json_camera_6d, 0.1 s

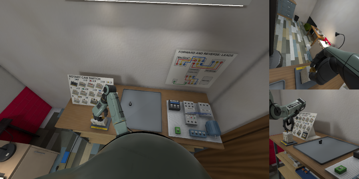R -248 217 867, 0 61 79, -78 50 -38, 16, tips 20 38 148, 31 73 150, 8 74 150, -13 51 68. Base. Camera 952, 0 -61 -79
{"arm": {"position": [-0.248, 0.217, 0.867], "rotation": [0.625, 0.616, -0.479, -0.780, 0.497, -0.380], "gripper": 0.016, "thumb": [0.020, 0.038, 0.148], "index": [0.031, 0.073, 0.150], "middle": [0.008, 0.074, 0.150], "ring": [-0.013, 0.051, 0.068]}, "base": [0.000, 0.000, 0.000]}

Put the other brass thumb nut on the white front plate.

{"arm": {"position": [-0.249, 0.221, 0.871], "rotation": [0.652, 0.601, -0.461, -0.758, 0.514, -0.401], "gripper": 0.001, "thumb": [0.020, 0.047, 0.146], "index": [0.030, 0.069, 0.149], "middle": [0.008, 0.069, 0.148], "ring": [-0.013, 0.051, 0.067]}, "base": [0.000, 0.000, 0.000]}
